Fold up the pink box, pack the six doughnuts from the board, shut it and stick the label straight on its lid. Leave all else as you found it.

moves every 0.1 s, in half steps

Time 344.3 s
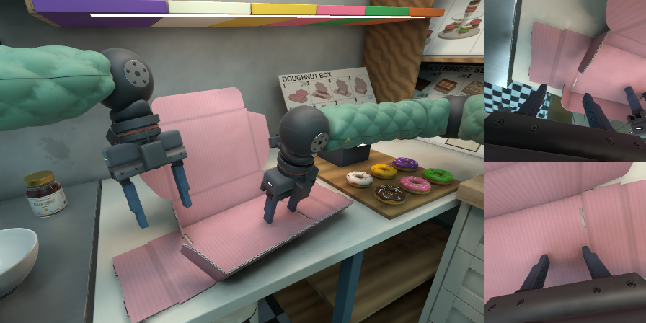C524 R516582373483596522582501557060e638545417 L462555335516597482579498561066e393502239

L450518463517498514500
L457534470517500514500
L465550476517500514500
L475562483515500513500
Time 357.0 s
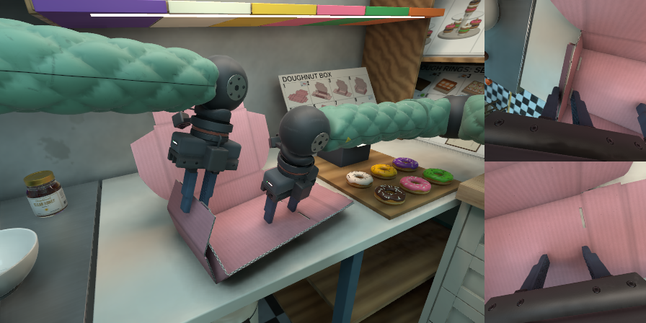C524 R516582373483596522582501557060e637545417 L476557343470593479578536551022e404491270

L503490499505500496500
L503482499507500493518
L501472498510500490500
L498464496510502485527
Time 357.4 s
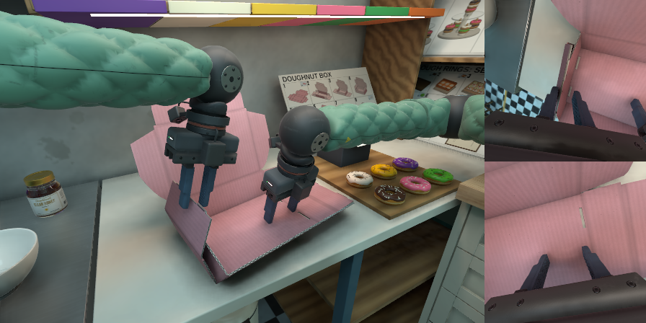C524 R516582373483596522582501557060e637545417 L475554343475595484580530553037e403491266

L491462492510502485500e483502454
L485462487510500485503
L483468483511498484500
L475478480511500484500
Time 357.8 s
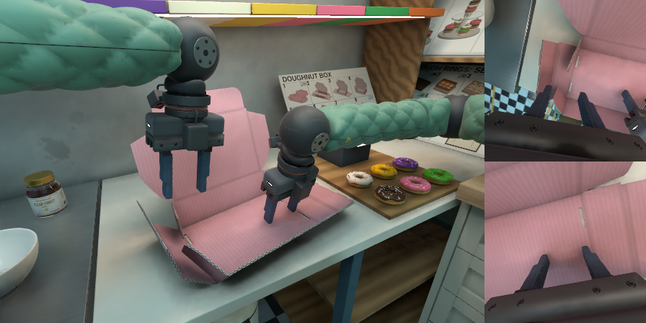C524 R516582373483596522582502557060e638545417 L472547340486599491582516554049e399492254

L467486474510500485500
L463492472509500487500
L462494471508500488500
L460498473506500492500e489518439
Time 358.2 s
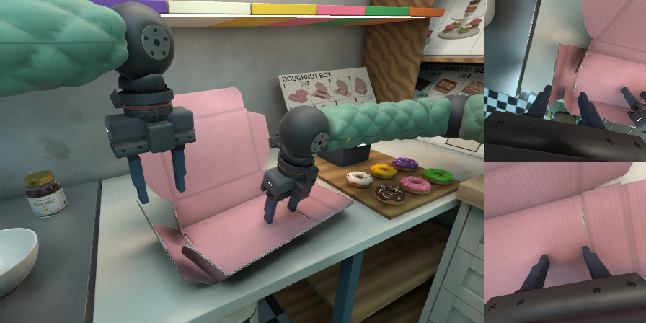C524 R516582373483596522582501557060e638545417 L463546334496600499584504555049e394497237

L460500473
L462500474
L464502475
L470502480
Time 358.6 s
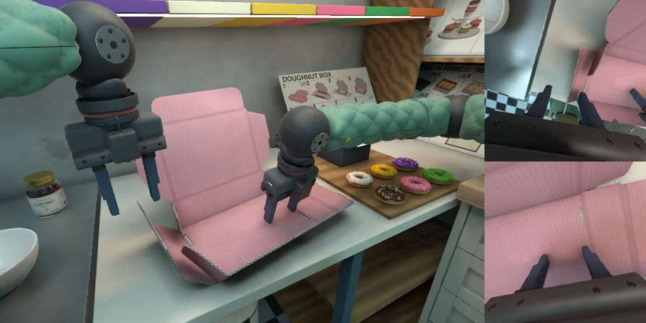C524 R516582373483596522582501557060e638545417 L455546329498600500584502555049e393500226

L478502482
L486500488
hold
L500498500
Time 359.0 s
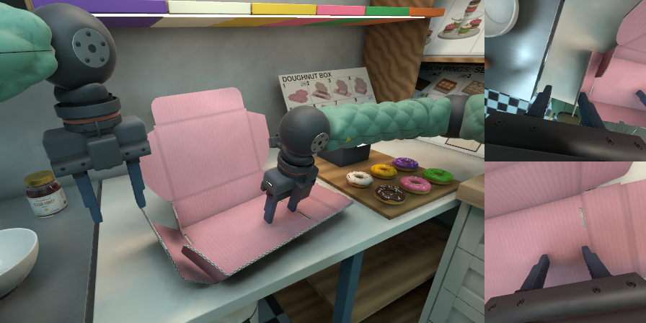C524 R516582373483596522582501557060e638545417 L451547326498600500584502555049e392501222

hold
hold
L498502496
L490508493498500499500
L484516489
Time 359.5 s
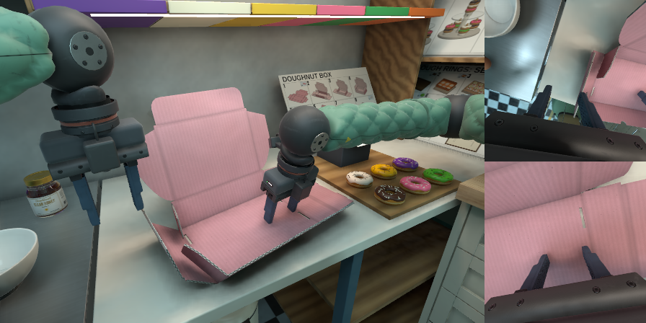C524 R516582373483596522582501557060e638545417 L450548325498600499584502555049e392502220

L482522487497498501500
L487528491
L495532497e499510502
L499534497
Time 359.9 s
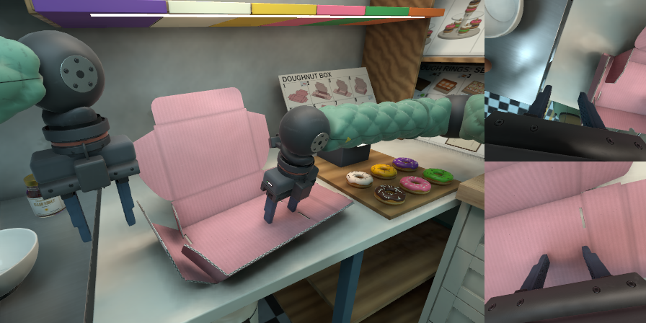C524 R516582373483596522582501557060e638545417 L447554324498600498583503556049e392504218

L501534498
L503534499
L506534502
L516526509
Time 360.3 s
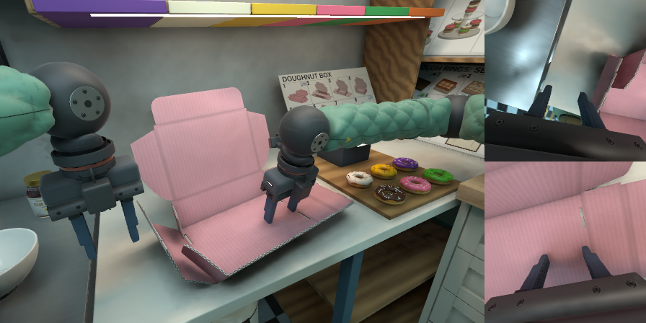C524 R516582373483596522582501557060e638545417 L447562324498600498583503556049e391507218

L526514515
L534504521e500494542
L534498521
L534494521
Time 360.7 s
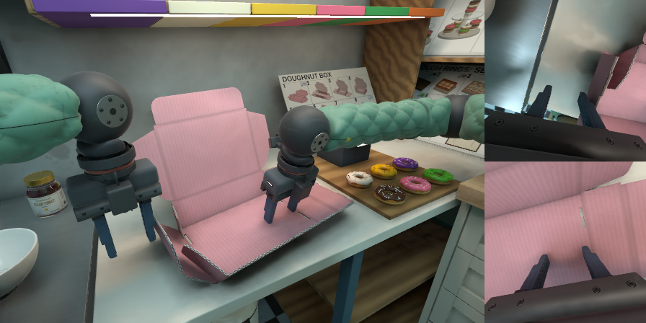C524 R516582373483596522582501557060e638545417 L452563327498600498583503556048e391506225

L532492520
L531488519
L531486519
L532486520
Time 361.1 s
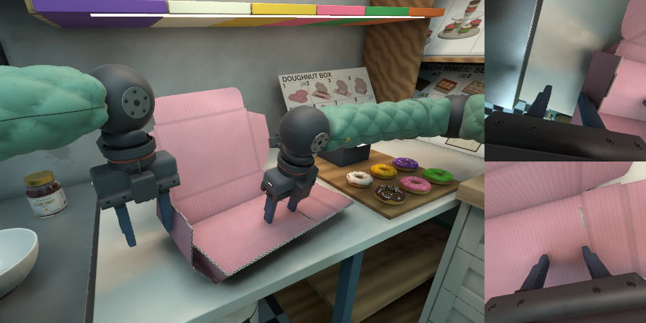C524 R516582373483596522582501557060e638545417 L458562331498600498583503556048e392505232

L534488521e507488543
L534492521
L534496521
L534500521
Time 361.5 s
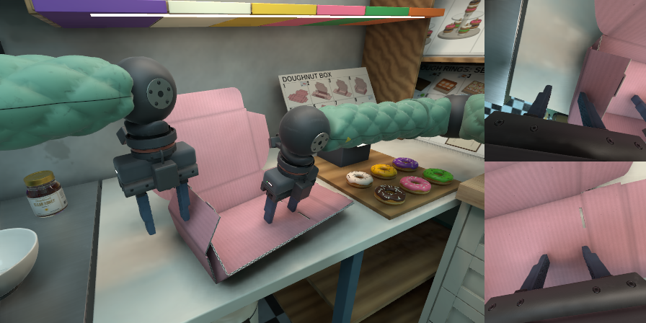C524 R516582373483596522582501557060e638545417 L465560336498600498583503556048e393503240

L534504521
L529508518
L526512515
L519512511
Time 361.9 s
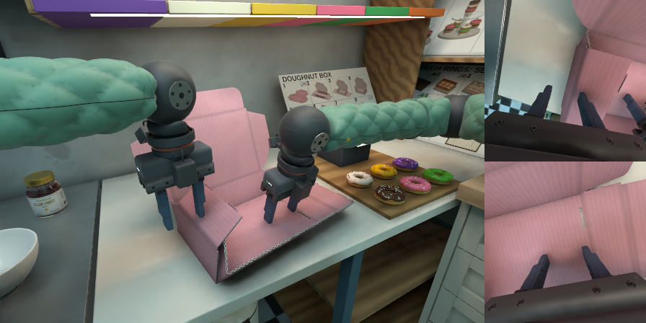C524 R516582373483596522582501557060e638545417 L471562340498600498583503556048e395503248

L513510506
L508506503
L504504501
hold
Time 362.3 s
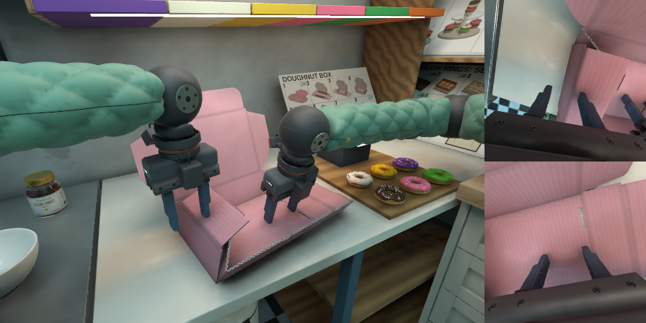C524 R516582373483596522582501557060e638545417 L472563341498600498583503556048e395504250

hold
hold
R502522501 L501502498
R502512501 L499502497
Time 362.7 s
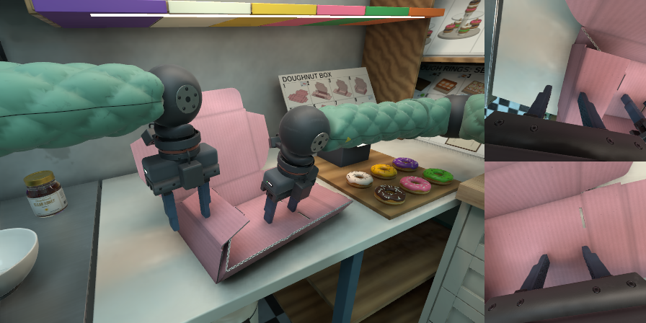C524 R516582373483596522582501557060e638545417 L472563341498600498583502556048e395504249

R503496499 L498502496e502496501
R503476499 L496500495
R503456499 L498500496
R504448498
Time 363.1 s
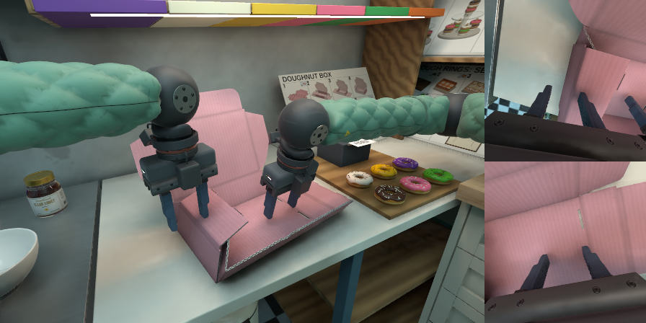C524 R516579374484596521582501557060e637543417 L471563341499600498583502555049e395503248

R505466496
hold
hold
hold
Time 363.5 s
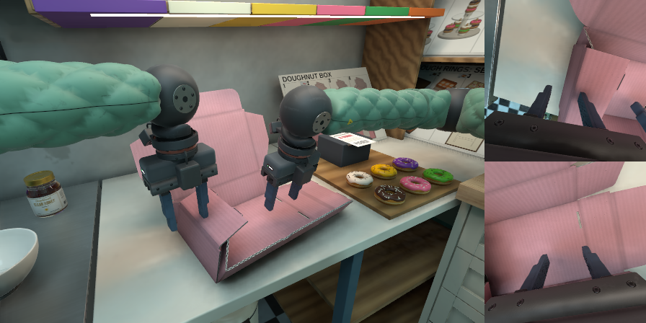C524 R516574373484596522582501557060e637541418 L471563341498600499583502556048e395503248

hold
R501498498
R501500498
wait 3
R503494495500506500500
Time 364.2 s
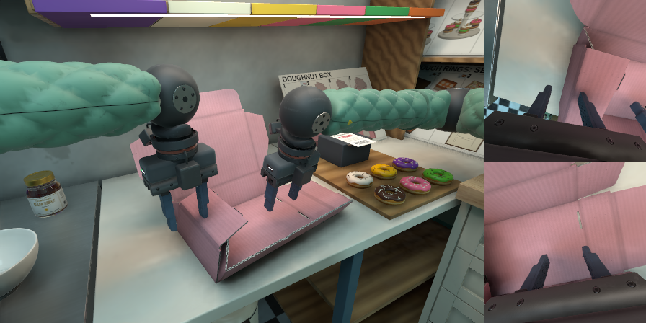C524 R516574373484596522583501556060e637541418 L471563341498600499583502556048e395503248

R506490492497514501500
R506484487496522499500
R509480484494526498500
R509478480494528498500
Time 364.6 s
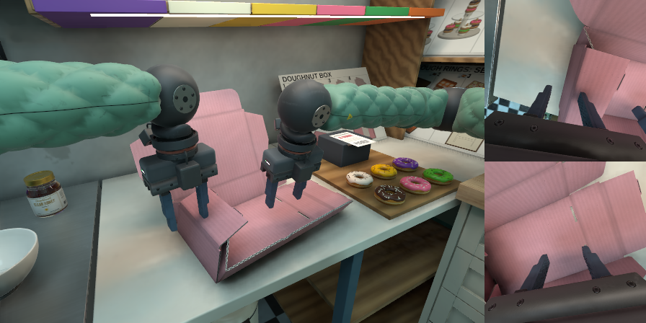C524 R517571372487597521590502545060e635540418 L471563341498600499583502556049e395503248

R508478478494530498500e485476504
R508478478494532498500e482456505
R509476480494530498500
R510478478494530498500e484464501
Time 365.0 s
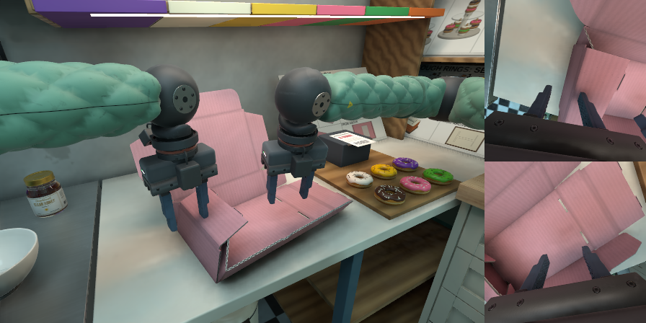C524 R518567368493598519597502523060e631534419 L471563341498600499583502556049e395503248

R508476478494530498500e486450503
R508476478494530498500
R509480480494530498500
R510486482494530501500
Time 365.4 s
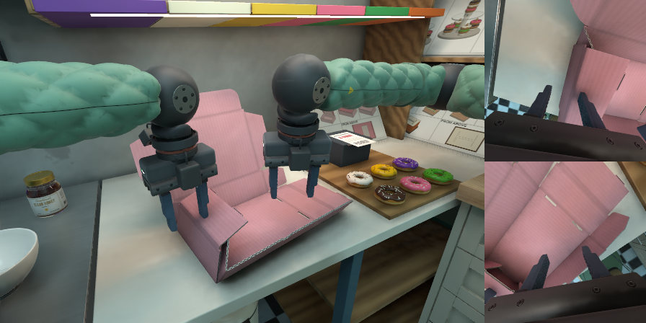C524 R520562364499599516600502498060e629526419 L471563340498600499583502556049e395503248

R509496484494530501500
R509500484494530501500
R509500484496530502500
R510500485496530502500
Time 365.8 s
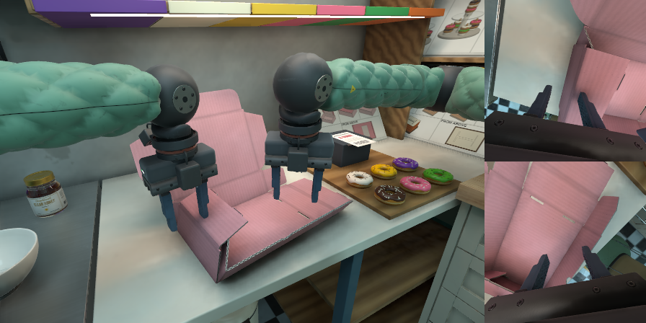C524 R521563361500599513598502479060e628527419 L471563340498600499583502556049e395503248

R509500487496530502500e503504499
R507500486496530502500
R507500486496530502500
R510502485496530502500
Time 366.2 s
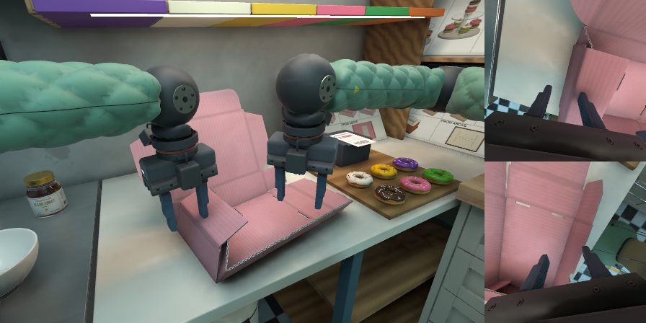C524 R523563359502600509590503456060e628527419 L471563340498600499583502556049e395502248

R511500488496530502500
R509500487495530504500
R509498487495530504500
R509498484496532502500
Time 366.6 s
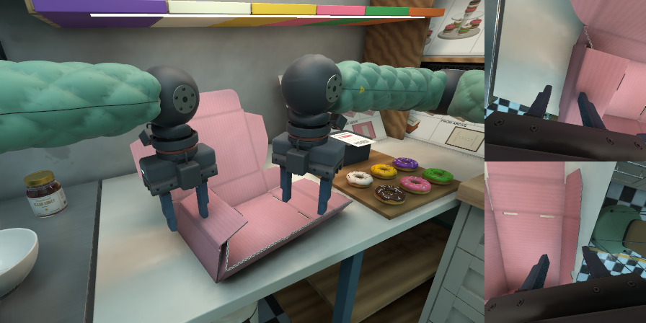C524 R525563357501600506578503437060e630529419 L471563341498600499583502556048e395502248

R509500484496530502500
R507502483496530502500
R507504486496530502500
R506522487496524502500
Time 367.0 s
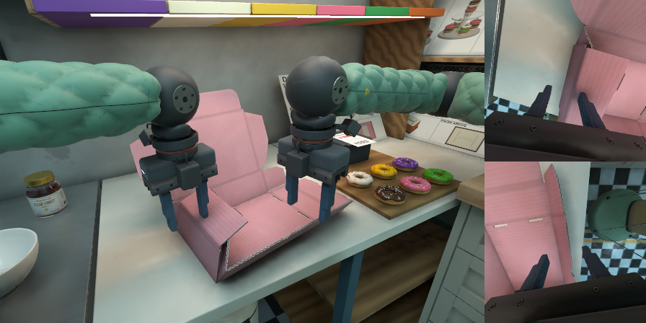C524 R526565354501600503562502421060e630531419 L471563340498600499583502556049e395502248

R506542492499518502500
R505558496499510502500e508536496
R504562498
R504556498
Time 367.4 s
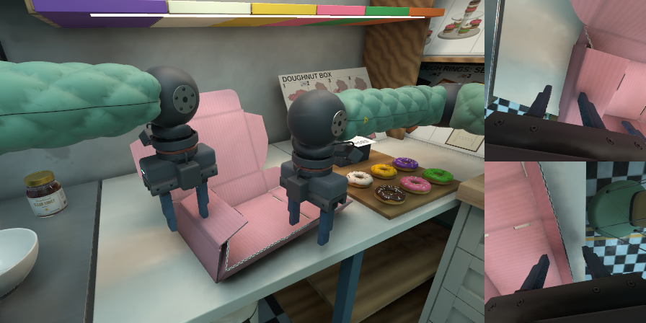C524 R527577353500600502557501418060e632537418 L471563341498600499583502556049e395503248

R502536497
R502518497
hold
R503498499
hold
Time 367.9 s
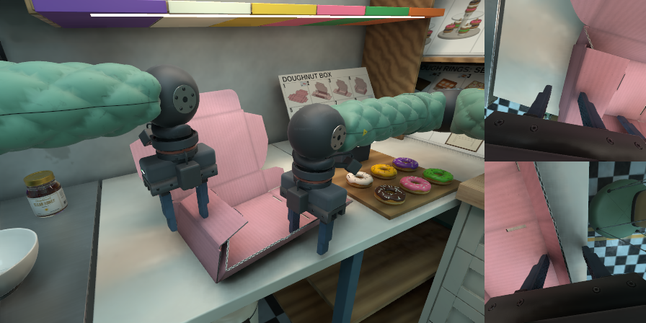C524 R527581353500600502557502418060e632541418 L471563341498600499583502556049e395503248

hold
R501500503
R499502504
R501504503
R500504500
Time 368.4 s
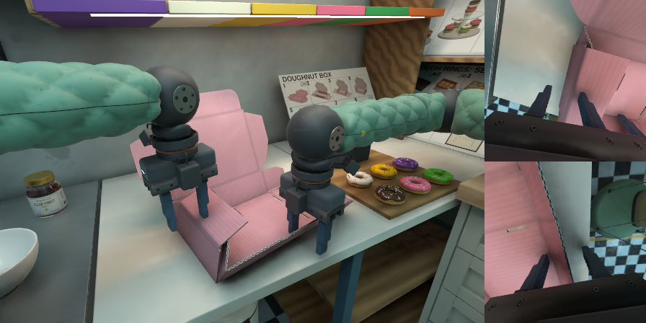C524 R527582354500600502557502418060e633541418 L471563341498600499583502556049e395503248

R500502500
R500502500
hold
R503502499
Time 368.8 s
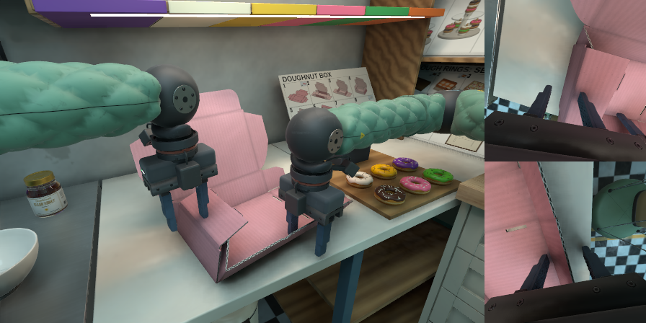C524 R526583354500600502557502418060e633542418 L471563341498600499583502556049e395503248

R503498499 L503498499500500500500
hold
hold
hold
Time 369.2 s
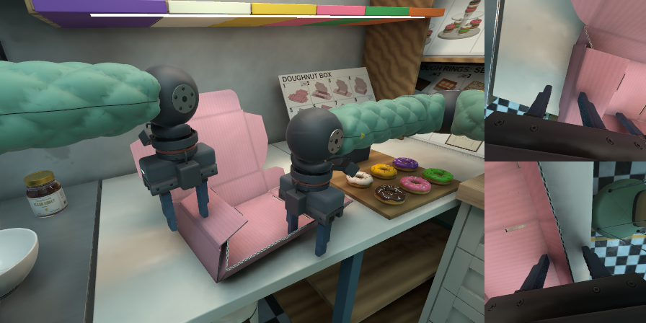C524 R526583354500600502557502418060e633542418 L471563341499600499583502556048e395503248

hold
hold
R500500500500500500495
R499502502500500500486
R498502506
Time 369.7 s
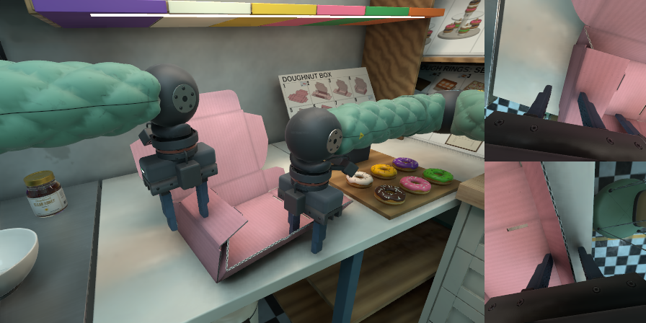C524 R526583354500600502557502418046e633542418 L471563341499600499583502556048e395503248

R498502506500500500489
R496502509
R494502508500500500491 L501500498
R493502510
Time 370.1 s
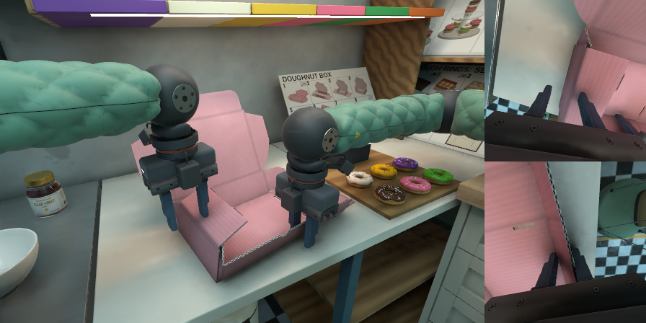C524 R525583356500600503557502418027e632541418 L471563341499600499583502556048e395503248

R494502508498500499490
R494502508498500499490
R494502508500500500490
R496502509
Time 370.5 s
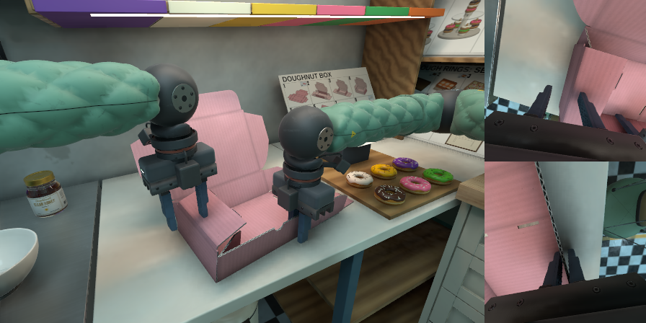C524 R523583358500600503557503418012e632541418 L471563340499600499583502556048e395503248

R497502508498500499494
R497502505497500498494
R498504503
R498506503
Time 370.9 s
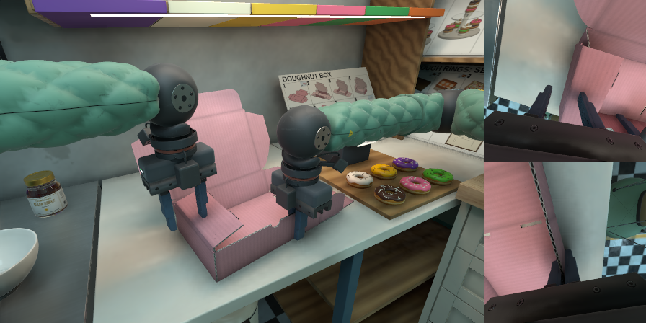C524 R523583359500600503557503418003e632541418 L471563340498600499583502556048e395503248

R499508502
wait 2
L506502502500502500503
L508506503499502502503
L511510505497502501497
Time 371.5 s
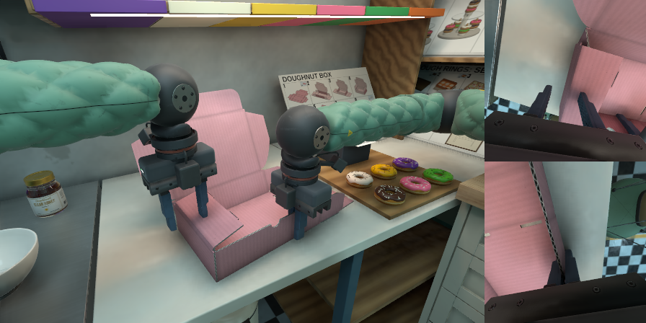C524 R523583359500600503557502418003e632541418 L471563340498600499583502556049e395503248

L513514506
L509516504500500500496
L509518504
L508522503499500502500
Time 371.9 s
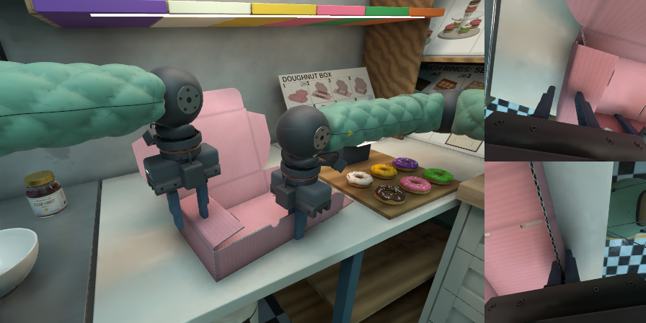C524 R523583359500600503557502418003e632541418 L473564341498600499583502556037e395503250

L508526503497500501497
L509528504
R502498501500500500500 L498498499499500502500
L496496495
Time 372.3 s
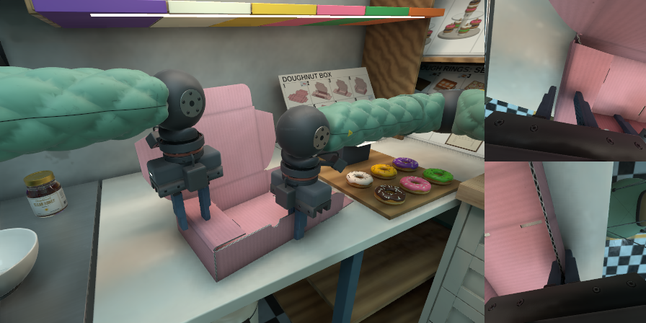C524 R523583359500600503557502418003e632541418 L474565342499600499583501555033e396504251

L498494496
hold
hold
hold
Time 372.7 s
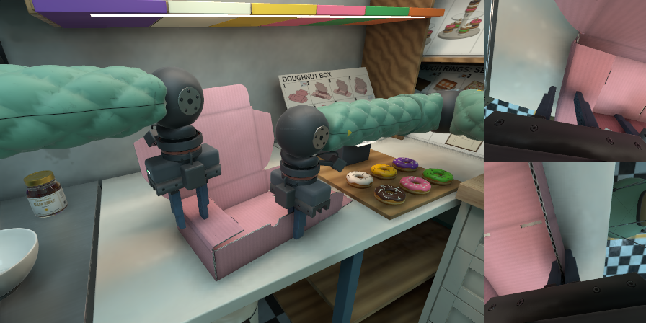C524 R523583359500600503557503418003e632541418 L473564342499600499583502556034e395504250

hold
hold
L501502496499500502500
R504498498500500500514 L501504496
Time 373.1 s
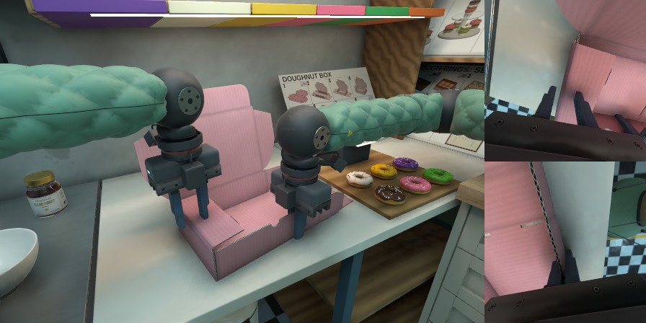C524 R523583359500600503557503418003e632541418 L473564342498600498583502556034e395504250

R504496498
R505492496498500499536 L502506497
R506482495 L501506498
R505472493500500500519 L501506498
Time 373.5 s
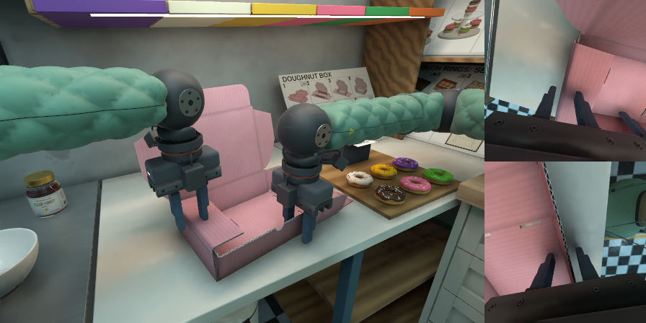C524 R523581359500600503557502418039e633541418 L473565342498600498583502556034e395504250

R503458495
R502448497
R503460499
hold
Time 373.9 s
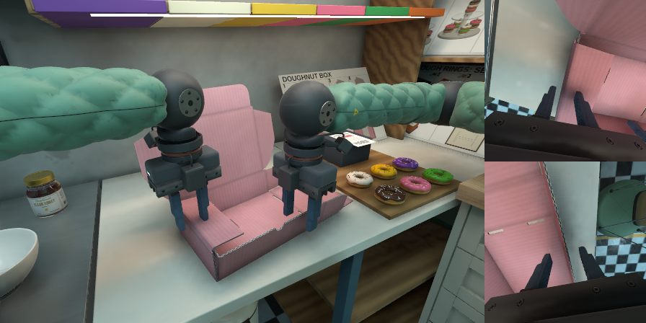C524 R524573358500600503557503418049e632536418 L473565342498600498583502556034e395504250

hold
R501500498
R501496498500500500505
R503482502500494500500
